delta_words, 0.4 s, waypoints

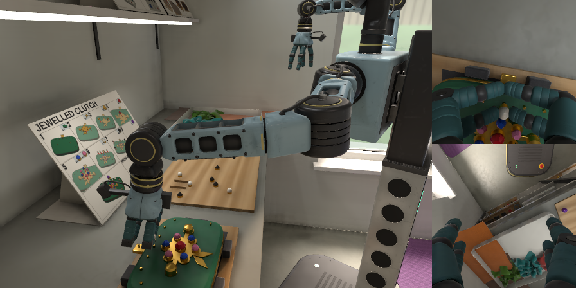R 362 149 1308, 0 100 0, -62 0 -78, 112, tips 19 -66 131, 19 66 131, -19 66 131, -19 -66 131. L -149 412 500, -13 99 0, 1 0 100, 0, tips 19 7 108, 19 -6 108, -19 -13 109, -19 13 109. Base. Camera 476, 0 36 93, 100 0 0

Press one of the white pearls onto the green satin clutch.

R right 0 tipaway 0 L down 5 near 1 tipaway 0t500499500i500501499m500504498r500496498 B500500500
